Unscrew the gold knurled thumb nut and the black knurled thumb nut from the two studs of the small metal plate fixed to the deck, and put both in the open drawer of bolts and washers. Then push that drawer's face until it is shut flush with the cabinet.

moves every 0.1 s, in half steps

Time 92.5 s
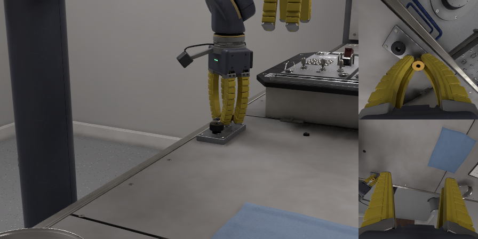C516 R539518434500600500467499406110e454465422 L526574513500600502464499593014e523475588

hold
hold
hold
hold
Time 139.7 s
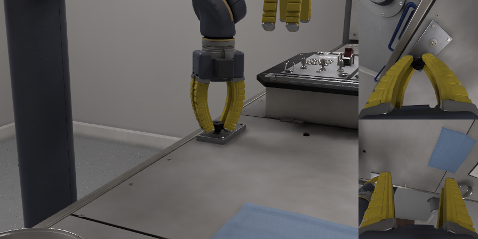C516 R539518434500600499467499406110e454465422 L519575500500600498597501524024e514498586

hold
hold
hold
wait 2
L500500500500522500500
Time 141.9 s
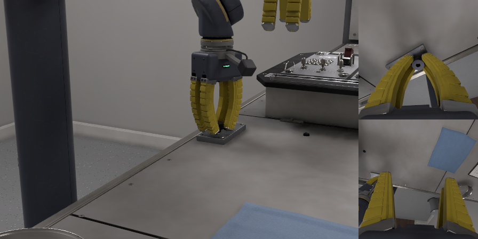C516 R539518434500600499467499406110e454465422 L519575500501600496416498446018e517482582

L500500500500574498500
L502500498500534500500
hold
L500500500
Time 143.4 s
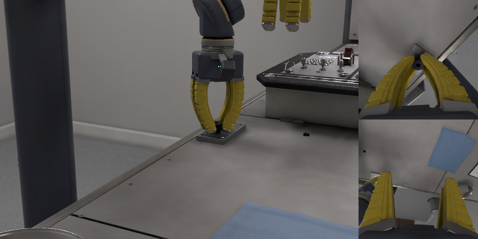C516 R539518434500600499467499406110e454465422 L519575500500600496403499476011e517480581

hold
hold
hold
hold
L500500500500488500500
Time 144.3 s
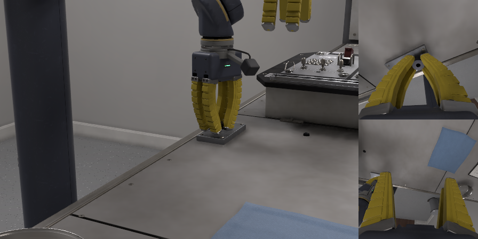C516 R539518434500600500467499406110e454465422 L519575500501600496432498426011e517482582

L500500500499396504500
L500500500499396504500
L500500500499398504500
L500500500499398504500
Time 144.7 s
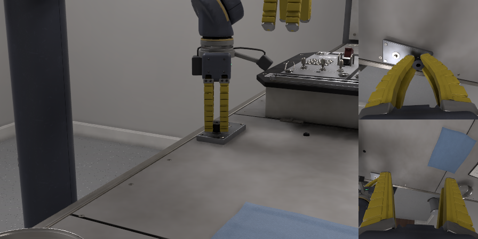C516 R539518434500600500467500406110e454465422 L519575500501600497500497400011e517485583

L500500500499398504500
L500500500499398504500
L500500500501396504500
L500500500501396504500
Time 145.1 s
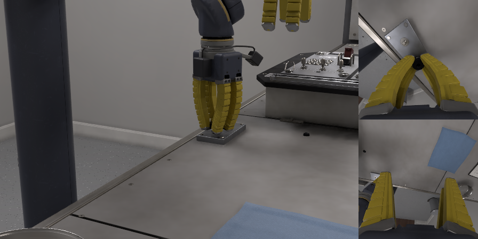C516 R539518434500600500467500406110e454465422 L519575500501600498567498426011e516489584

L500500500499396504500
L500500500499398504500
L500500500499398504500
L500500500499398504500
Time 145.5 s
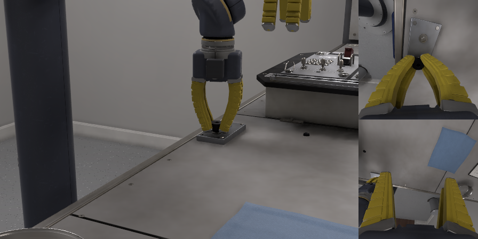C516 R539518434500600500467500406110e454465422 L519575500500600498600500491011e515493584

L500500500499408504500
L500500500500446502500
hold
hold
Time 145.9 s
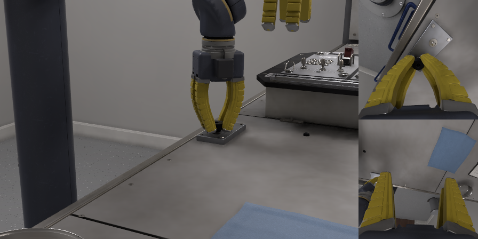C516 R539518434500600500467499406110e454465422 L519575500500600498597501523011e515496585

L500498500500500500500
hold
L500496498
hold
hold
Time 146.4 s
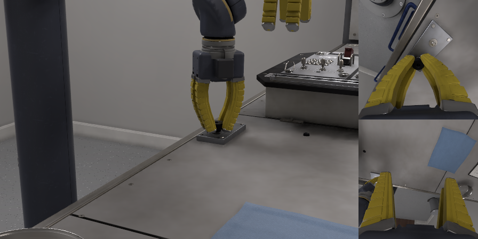C516 R539518434500600499467499406110e454465422 L519575500500600498597501524011e514496585

L500500500500500500514
L500500500500500500508
hold
hold
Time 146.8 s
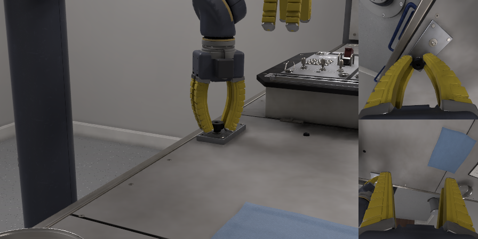C516 R539518434500600499467499406110e454465422 L519575500500600498597501524024e514496585

hold
hold
hold
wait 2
L500500500498500500500
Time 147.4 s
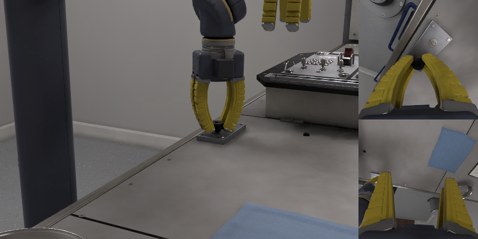C516 R539518434500600500467499406110e454465422 L519575500500600498597501524018e514496585

hold
L500500500498500500500
L500500498498500500500
L500500500
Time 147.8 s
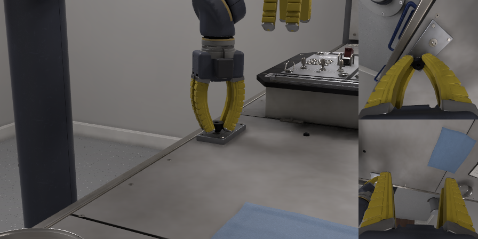C516 R539518434500600500467499406110e454465422 L519575500500600497597501524018e515496586

hold
hold
L500500500500506500500
L500500500500542498500
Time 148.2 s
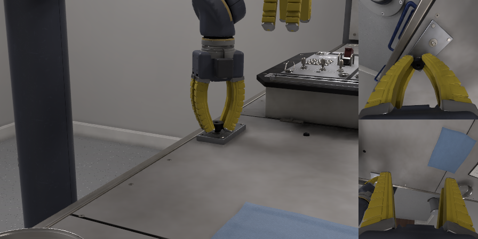C516 R539518434500600500467499406110e454465422 L519575500500600497597501522018e515496586

L500500498500580498500
L498500498500600498500
L500500500499604496500
L500500502499604496500
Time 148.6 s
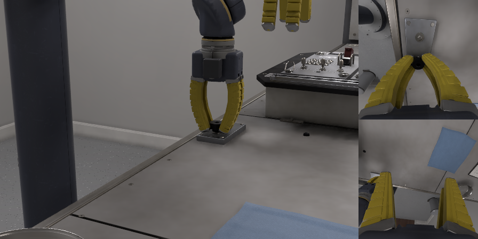C516 R539518434500600499467499406110e454465422 L519575500500600496591498459018e516492585

L502500502501604496500
L500498500500604498500
L500500500500604498500
L502500500501604496500
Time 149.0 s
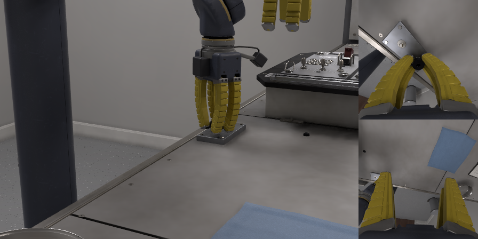C516 R539518434500600499467499406110e454465422 L519575500500600497539497408018e517487584

L500500498501602496500
L500500500501604496500
L500500500500604498500
L500500500500604498500
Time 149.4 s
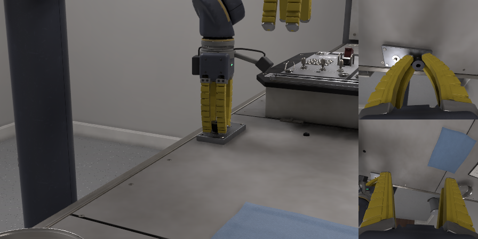C516 R539518434500600499467499406110e454465422 L519575500500600497467497406018e517483582

L500500500498604498500
L500498502499604496500
L500500502501604496500
L500500500500592498500
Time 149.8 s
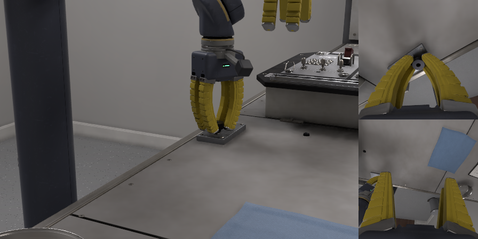C516 R539518434500600499467499406110e454465422 L519575500500600497411499454018e517480581

L500500498500554498500
L500500500500520500500
hold
L500500500
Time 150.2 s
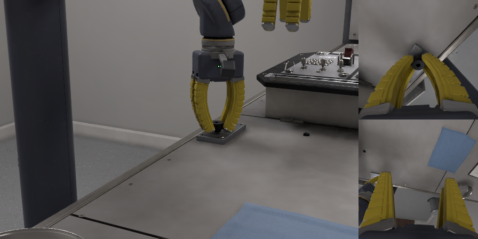C516 R539518434500600500467499406110e454465422 L519575500500600497403499477018e517479580

hold
hold
L500500500500498500482
hold
L500500500500500500500
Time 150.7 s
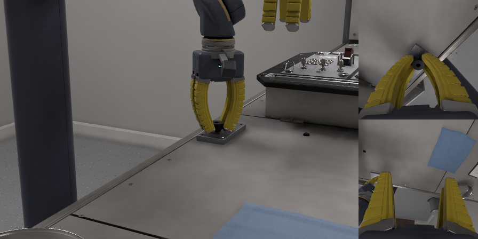C516 R539518434500600500467499406110e454465422 L519575500500600497403499476018e517479580

hold
hold
hold
hold
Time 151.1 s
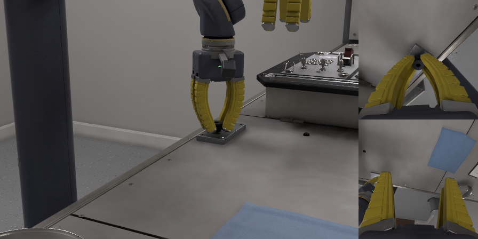C516 R539518434500600499467499406110e454465422 L519575500500600497403499476012e517479580

hold
hold
hold
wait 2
L500502500500488500500
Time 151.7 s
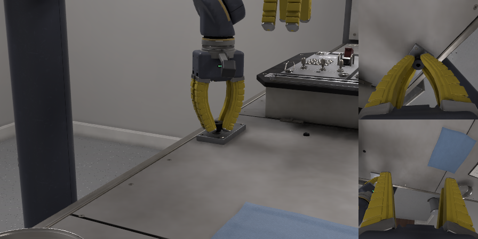C516 R539518434500600499467499406110e454465422 L519575500500600497403499476011e517479580

L500500500500450502500
L500500500500416502500
L500500500500400502500
L500500500499398504500
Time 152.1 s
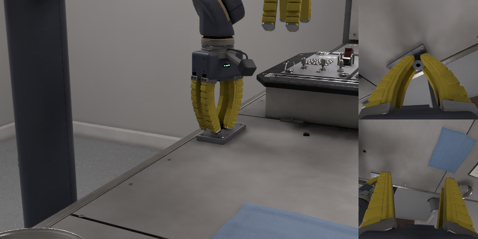C516 R539518434500600500467499406110e454465422 L519575500500600497426498433011e517481581

L500500500499396504500
L500500500499398504500
L500500500499398504500
L500500500499398504500
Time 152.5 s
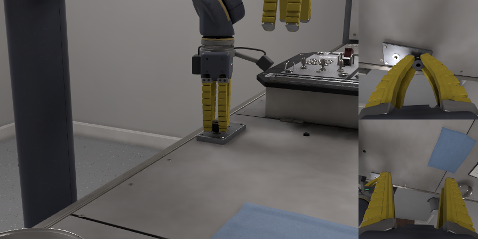C516 R539518434500600500467499406110e454465422 L519575500500600497491497400011e517484582

L500500500499396504500
L500500500499396504500
L500500500499398504500
L500500500499398504500
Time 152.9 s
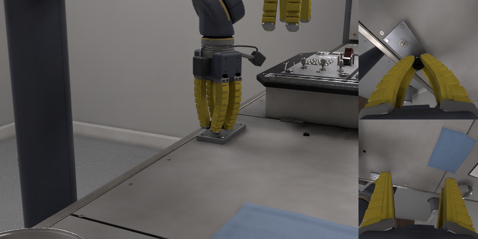C516 R539518434500600500467500406110e454465422 L519575500500600497560497420011e517487584

L500500500499396504500
L500500500499398504500
L500500500499398504500
L500500500499398504500
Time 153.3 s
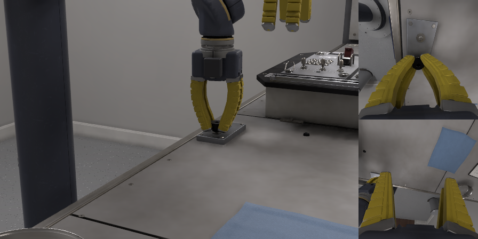C516 R539518434500600500467500406110e454465422 L519575500501600497598499481011e516491585

L500500500499408504500
L500500500499446504500
hold
L500500500500498500500
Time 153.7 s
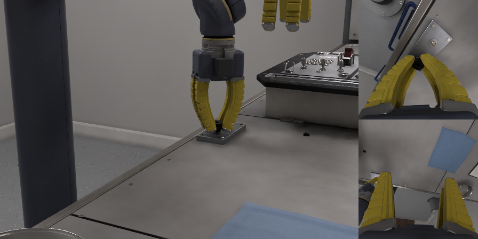C516 R539518434500600500467499406110e454465422 L519575500500600497597501524011e516494585

hold
hold
L500498500
L500496500
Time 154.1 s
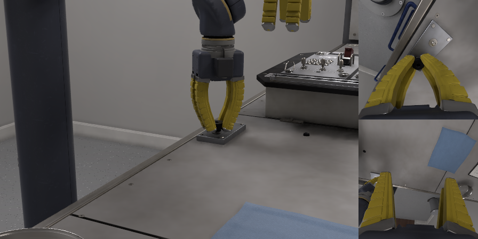C516 R539518434500600500467499406110e454465422 L519575500500600497597501524011e516494585

hold
hold
L500500500500500500514
L500500500500500500508
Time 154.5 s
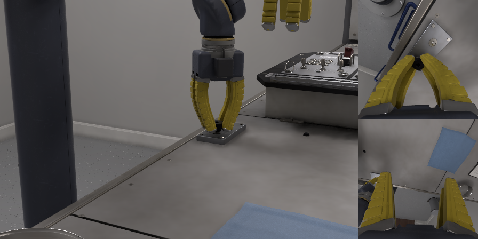C516 R539518434500600499467499406110e454465422 L519575500500600497597501524011e515494585

hold
hold
hold
hold
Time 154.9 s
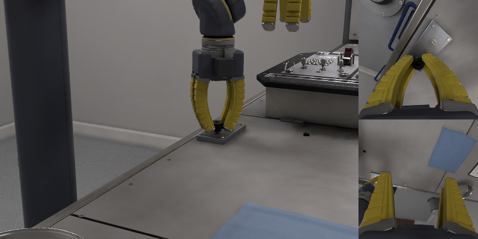C516 R539518434500600499467499406110e454465422 L519575500500600497597501524018e516494585

hold
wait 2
L500500500500522500500
L500500500500562498500
L500500500501592496500
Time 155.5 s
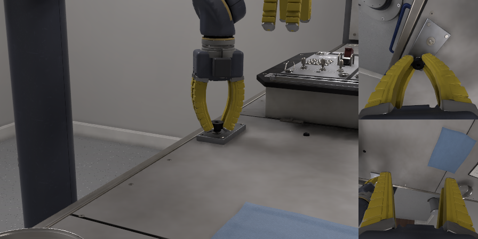C516 R539518434500600499467499406110e454465422 L519575500500600497600500505018e516493585

L498500500501602496500
L500500500500604498500
L500500500500604498500
L502500500498604498500
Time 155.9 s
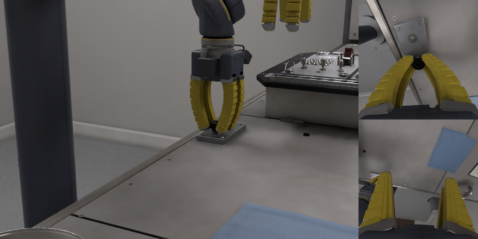C516 R539518434500600499467499406110e454465422 L519575500500600497577498436018e517488583

L500500500499604496500
L500500500501604496500
L500500498501604496500
L500500500500604498500
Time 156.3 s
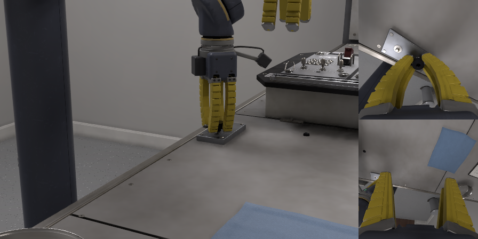C516 R539518434500600499467499406110e454465422 L519575500501600497513497401018e517484582

L500500500500604498500
L500500500501604496500
L500500500499604496500
L500500502498604498500
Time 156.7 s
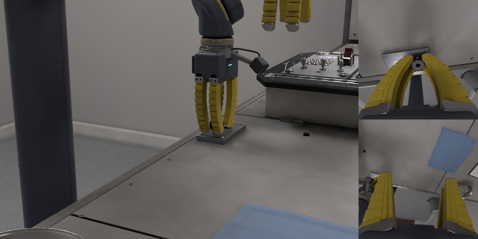C516 R539518434500600499467499406110e454465422 L519575500501600496442497419018e517481581

L502500500500604498500
L502500498501602496500
L500500500500574498500
L498500500500534500500
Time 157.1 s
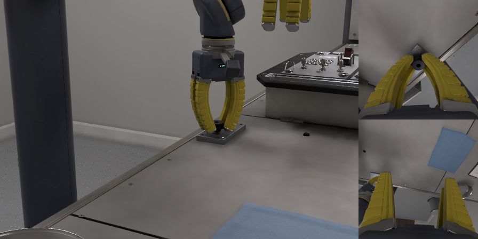C516 R539518434500600499467499406110e454465422 L519575500500600496404499473018e517478580

L498500500500508500500
L498500500
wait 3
L500500500500500500482
hold
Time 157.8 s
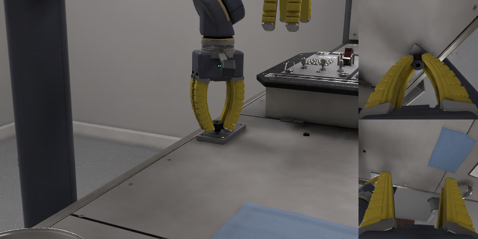C516 R539518434500600499467499406110e454465422 L519575500500600496403499476018e517478580

hold
hold
hold
hold
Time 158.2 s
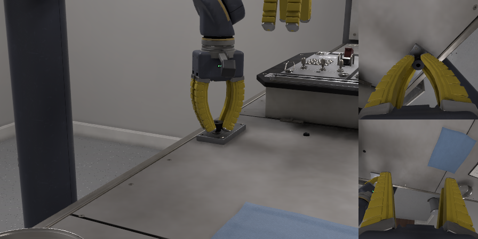C516 R539518434500600499467499406110e454465422 L519575500500600496403499476012e517478580

hold
hold
hold
hold
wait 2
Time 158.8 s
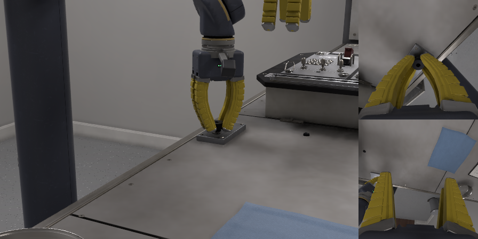C516 R539518434500600499467499406110e454465422 L519575500500600496403499476011e517478580

L500500500500488500500
L500500500500450502500
L500500500500414502500
L500500500499398504500
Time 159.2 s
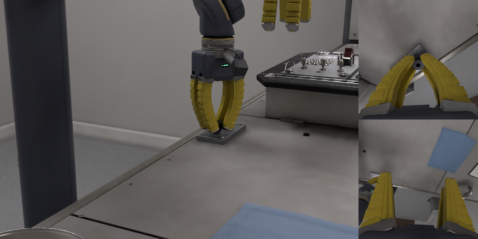C516 R539518434500600499467499406110e454465422 L519575500500600496415498447011e517479581

L500500500499396504500
L500502500499396504500
L500500500499396504500
L500500500499396504500
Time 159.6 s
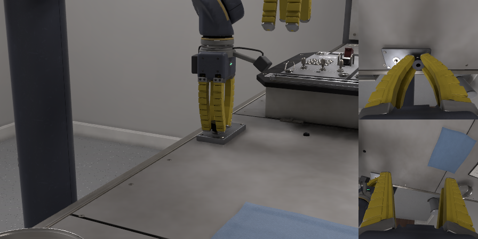C516 R539518434500600500467499406110e454465422 L519575500500600496474497404011e517482582

L500500500499396504500
L500500500499396504500
L500500500499396504500
L500500500499396504500
